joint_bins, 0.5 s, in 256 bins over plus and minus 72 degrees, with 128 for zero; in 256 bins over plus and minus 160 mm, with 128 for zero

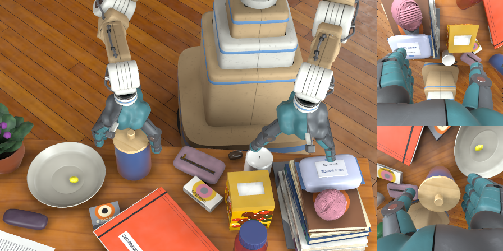R joints 17 38 95 39 -104 124, 482 -428 157, 0 1 -100, -44 -90 -1, 133, tips 0 -80 181, 43 78 184, 14 78 184, -14 78 184, -43 78 184. L joints 64 -8 59 5 -117 115, 622 -4 293, -8 0 -100, 0 -100 0, 156, tips 0 97 180, 43 -93 183, 14 -93 183, -14 -93 183, -43 -93 183. Torso joints 324. Camera 1520 -363 1581, -60 6 -80, 7 100 2

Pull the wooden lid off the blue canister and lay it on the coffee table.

127 125 124 124 132 125 196 128 137 129 128 123 128 128 123 128 128 123 128 128 123 128 128 128 128 128 128 128 255 128 128 128 128 128 128 128 128 128 128 128 128 128 128 128 128
